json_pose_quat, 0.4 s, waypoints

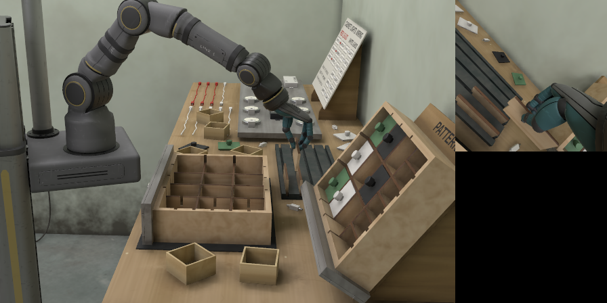R 518 -325 138, 2 -1 -100, 94 -34 2, 0, tips 13 33 103, 18 44 105, 3 45 105. Base. Camera -85 -1601 593, 30 90 -32, 95 -31 1
{"arm": {"position": [0.518, -0.325, 0.138], "rotation": [0.009, 0.819, 0.573, 0.005], "gripper": 0.000, "thumb": [0.013, 0.033, 0.103], "index": [0.018, 0.044, 0.105], "middle": [0.003, 0.045, 0.105]}, "base": [0.000, 0.000, 0.000]}

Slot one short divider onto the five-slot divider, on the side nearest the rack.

{"arm": {"position": [0.390, -0.421, 0.141], "rotation": [0.020, 0.819, 0.573, 0.008], "thumb": [0.019, 0.068, 0.081], "index": [0.015, 0.016, 0.087], "middle": [0.005, 0.031, 0.097]}}
